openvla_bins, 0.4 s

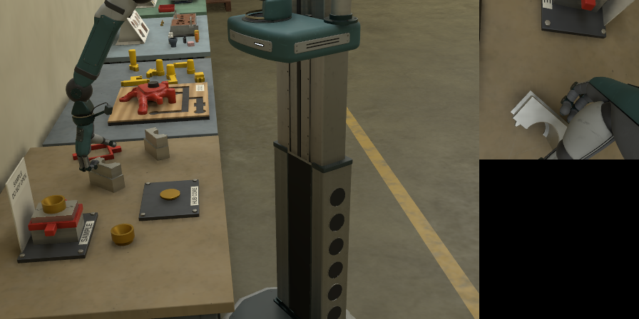R -426 1 1842, 41 52 75, -48 82 -31, 65, tips 15 -12 123, 23 67 98, 5 69 103. Base. Camera 831, -4 -91 -41

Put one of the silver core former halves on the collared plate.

131 145 138 128 128 128 174 128 128 128 128 128 128 128 128 128 128 128 128
